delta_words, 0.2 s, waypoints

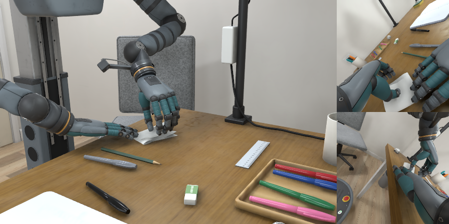R -182 384 841, 21 97 14, 79 -25 56, 31, tips 55 104 74, 27 143 96, 5 156 98, -17 146 96, -40 123 85. L -38 315 859, 8 99 -14, -51 16 85, 39, tips 15 -20 125, 21 -74 126, 4 -74 125, -13 -74 122, -27 -77 109. Camera 1085, 0 30 95, 100 2 0

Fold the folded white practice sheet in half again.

R left 1 down 6 near 1 tipnear 1 tipleft 1 close 14t501500500i500501500m499492509r500498503 L right 0t500500500i500500500m500500500r500501500l500500500
